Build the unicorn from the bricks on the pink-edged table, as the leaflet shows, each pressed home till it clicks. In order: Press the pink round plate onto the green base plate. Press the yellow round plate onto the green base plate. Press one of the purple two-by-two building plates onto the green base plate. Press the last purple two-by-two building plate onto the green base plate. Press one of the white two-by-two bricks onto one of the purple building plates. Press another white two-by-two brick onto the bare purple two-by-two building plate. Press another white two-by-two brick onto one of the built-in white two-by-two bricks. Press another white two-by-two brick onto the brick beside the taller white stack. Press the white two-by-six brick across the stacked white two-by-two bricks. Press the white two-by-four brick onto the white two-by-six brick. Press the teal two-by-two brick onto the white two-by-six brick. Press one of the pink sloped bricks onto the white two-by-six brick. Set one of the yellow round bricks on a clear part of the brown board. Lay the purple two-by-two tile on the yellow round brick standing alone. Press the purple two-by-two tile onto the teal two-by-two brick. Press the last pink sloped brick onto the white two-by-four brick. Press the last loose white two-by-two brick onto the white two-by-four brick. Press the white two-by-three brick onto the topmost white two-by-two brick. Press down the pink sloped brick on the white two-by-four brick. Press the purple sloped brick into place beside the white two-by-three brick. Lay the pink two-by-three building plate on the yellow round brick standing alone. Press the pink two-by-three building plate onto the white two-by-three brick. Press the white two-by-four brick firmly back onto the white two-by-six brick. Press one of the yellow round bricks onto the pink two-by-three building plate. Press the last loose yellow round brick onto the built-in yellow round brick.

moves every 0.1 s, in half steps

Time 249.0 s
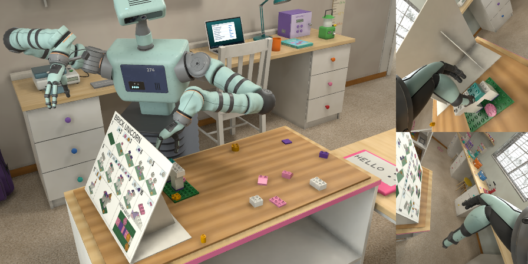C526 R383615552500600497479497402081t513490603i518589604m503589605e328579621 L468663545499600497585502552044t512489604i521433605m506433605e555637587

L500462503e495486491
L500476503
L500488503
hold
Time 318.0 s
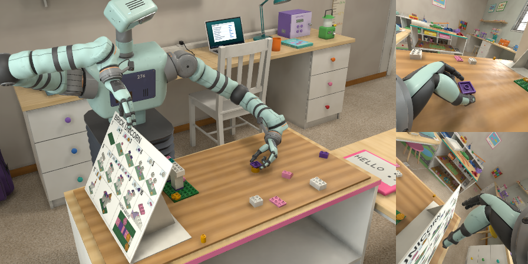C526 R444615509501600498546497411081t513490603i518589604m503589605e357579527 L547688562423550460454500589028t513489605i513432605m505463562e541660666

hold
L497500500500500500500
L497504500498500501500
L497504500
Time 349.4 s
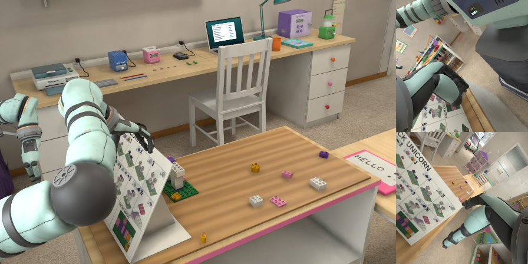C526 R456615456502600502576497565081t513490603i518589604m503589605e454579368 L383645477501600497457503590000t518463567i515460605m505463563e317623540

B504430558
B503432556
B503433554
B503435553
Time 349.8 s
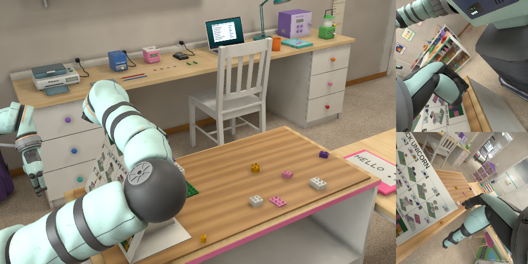C526 R466615455502600502564497577081t513490603i518589604m503589605e480579368 L391645463501600498442503581000t518463567i515460605m505463563e315623514

B503438551
B503440549
B503442547
B502445545
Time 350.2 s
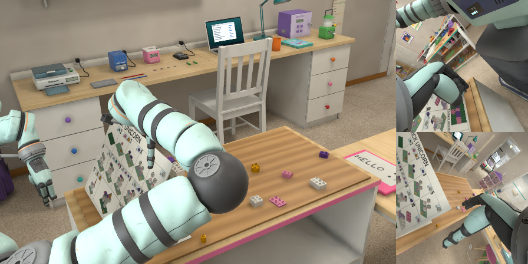C526 R475615456501600503552497585081t513490603i518589604m503589605e502579372 L400645453502600498430503572000t518463567i515460605m505463563e317623491

B502449542
B502453539
B502456536
B501459534
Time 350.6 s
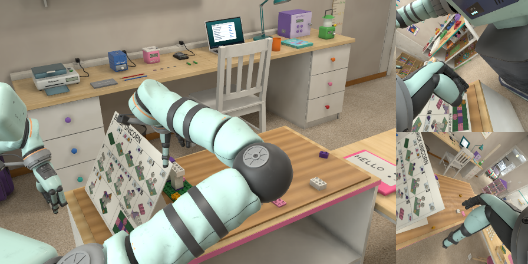C526 R481615457501600503542497590081t513490603i518589604m503589605e519579378 L407645446502600498423503564000t518463567i515460605m505463563e321623473

B501463531
B501467527
B501471523
B500475520
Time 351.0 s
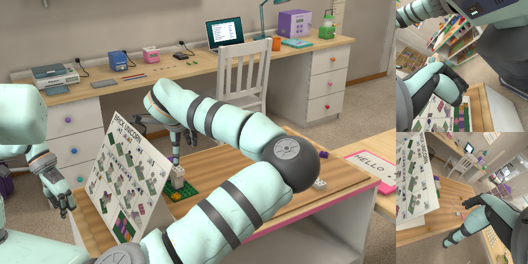C526 R486615459501600503535497594081t513490603i518589604m503589605e531579383 L413645441502600498418503557000t518463567i515460605m505463563e325623461

B500479517
B500484513
B500488510
B500493506
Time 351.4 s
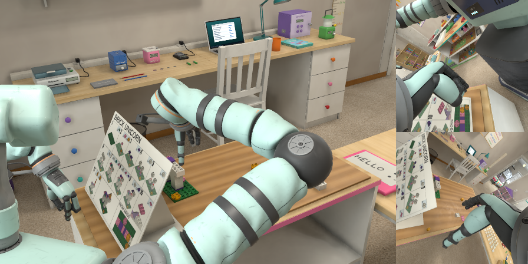C526 R489615459500600503531497595081t513490603i518589604m503589605e536579386 L416645439502600498416503554000t518463567i515460605m505463563e328623455

B500497503
hold
hold
hold
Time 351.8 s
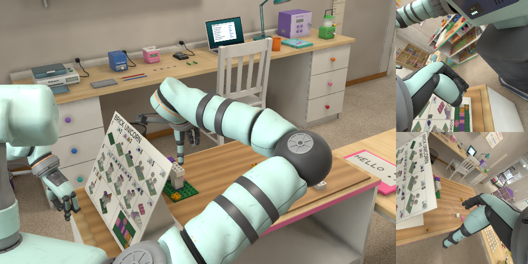C526 R488615460501600503530497595081t513490603i518589604m503589605e537579386 L416645439502600498415503553000t518463567i515460605m505463563e328623454

hold
hold
B500497503
B501492508
B502485514
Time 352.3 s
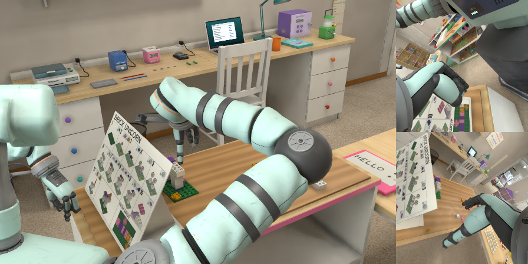C526 R488614461501600503528497596081t513490603i518589604m503589605e538579387 L416645439502600498415503552000t518463567i515460605m505463563e328623453

B502478520
B503472525
B504467531
B505461537
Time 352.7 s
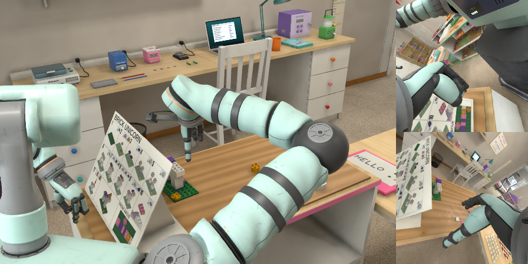C526 R492615464500600503520497598081t513490603i518589604m503589605e547579394 L422645436502600498410503544000t518463567i515460605m505463563e332623444

B505456542
B506451546
B507446550
B508442554
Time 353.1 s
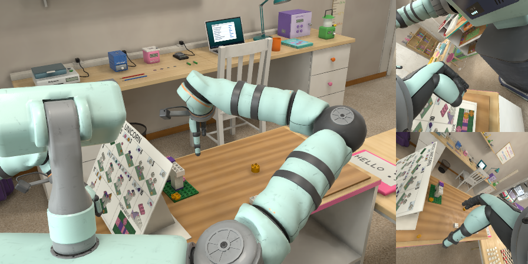C526 R496615471500600503506497600081t513490603i518589604m503589605e560579409 L431645433503600499405503531000t518463567i515460605m505463563e341623428

B509438558
B509436560
B509434562
B510432564
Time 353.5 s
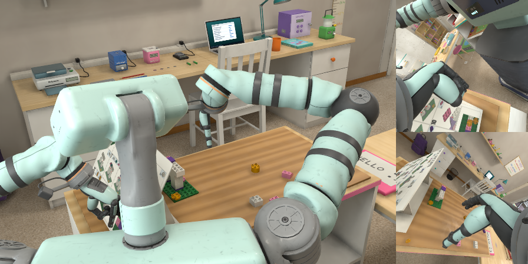C526 R501615481499600503487497599081t513490603i518589604m503589605e574579432 L444645431503600499401503512000t518463567i515460605m505463563e356623410

B510430566
B510429567
B511429567
B511429566
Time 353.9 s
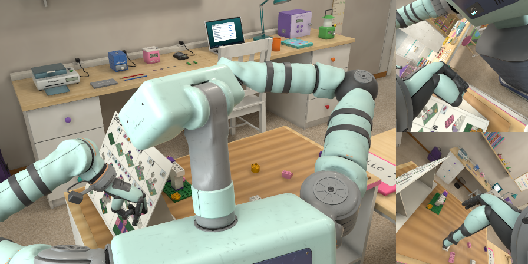C526 R503615491499600503469497595081t513490603i518589604m503589605e585579459 L456645432503600500400503494000t518463567i515460605m505463563e376623393

B510430565
B510432564
B510434562
B509437559
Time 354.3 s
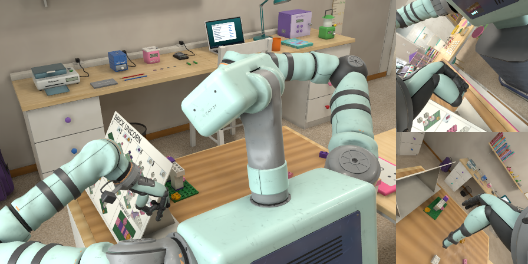C526 R504615504498600502449497586081t513490603i518589604m503589605e590579487 L471645436503600500404503473000t518463567i515460605m505463563e398623381

B508440556
B507444553
B507448549
B506453544
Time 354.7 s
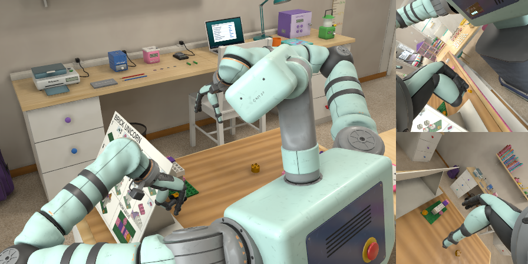C526 R502615513498600502436497577081t513490603i518589604m503589605e590579511 L481645441503600501409503458000t518463567i515460605m505463563e418623375

B505458539
B505464534
B504469529
B503475523
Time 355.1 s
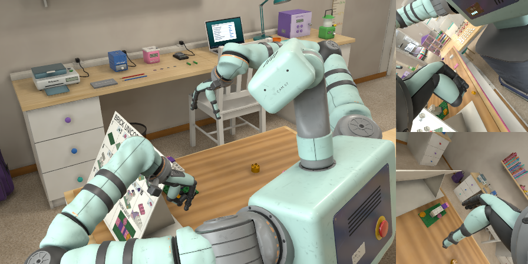C526 R501615519498600502429497570081t513490603i518589604m503589605e588579527 L486645445503600501414503449000t518463567i515460605m505463563e431623373

B502481518
B501488512
B500494505
hold
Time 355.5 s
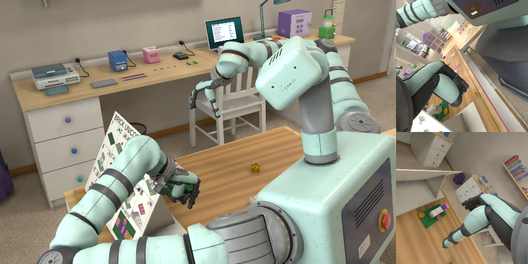C526 R500615520498600502427497568081t513490603i518589604m503589605e587579532 L488645446502600501416503446000t518463567i515460605m505463563e436623372

hold
hold
hold
hold
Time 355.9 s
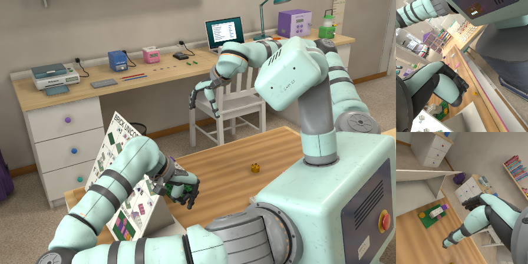C526 R500615520498600502427497568081t513490603i518589604m503589605e587579532 L488645445503600501416503446000t518463567i515460605m505463563e436623372

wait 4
Ri501500500
Rm501500500
Ri502500500m502500500
hold
hold
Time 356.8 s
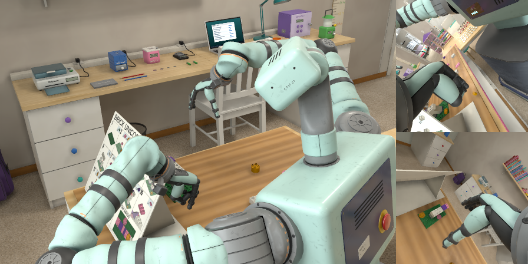C526 R500615520498600502427497568081t513490603i520589604m505589605e587579532 L488645445503600501416503446000t518463567i515460605m505463563e436623372

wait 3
R502498496498500501500
R499504490493500501500
R496512480484500503500
R494520468471500506500
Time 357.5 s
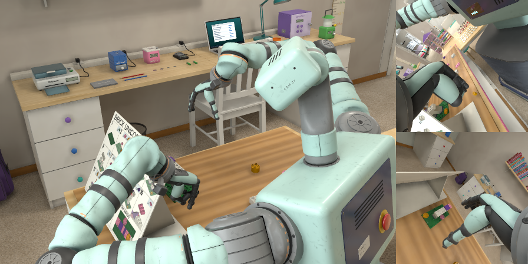C526 R499616517497600496427501568081t513490603i520589604m505589605e587581533 L488645445503600501416503446000t518463567i515460605m505463563e436623372

R493528454458502506500e499526511
R492530441447504508500
R493524430435508510500
R496518420421512509500e504554517
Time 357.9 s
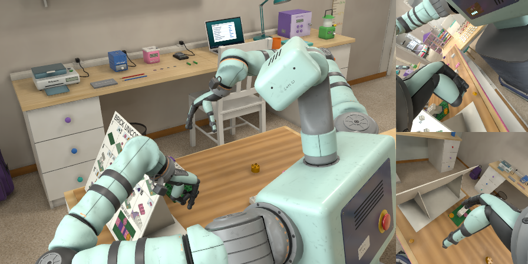C526 R497622504490590458428523566081t513490603i520589604m505589605e587588535 L488645445503600501416503446000t518463567i515460605m505463563e436623372

R495504416409518506500e509556516
R497486419398524502500e510562515
R498466429387530499500e517572514
R496448449373538492500e523578512
